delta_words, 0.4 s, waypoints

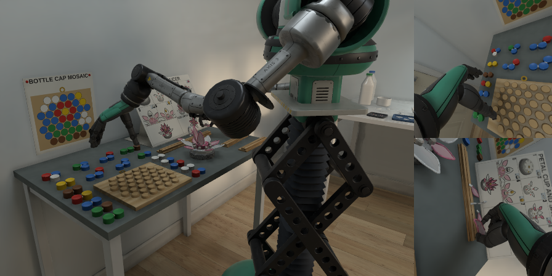R 1 415 1410, -7 92 39, -99 -1 -15, 13, tips 15 27 124, 15 66 125, 6 43 71, -10 40 64, -21 40 58. L -270 310 867, 0 100 0, 100 0 0, 96, tips 15 12 123, 21 -106 124, 4 -106 125, -13 -107 122, -28 -104 102. Base. Camera 476, 0 32 95, 100 -1 0

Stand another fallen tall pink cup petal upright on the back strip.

R left 6 up 5 away 2 tipnear 12 cw 28 tipleft 1 close 3t500502500i500498500m500500500r500500501l500500500 L right 0 tipaway 0 B500500500
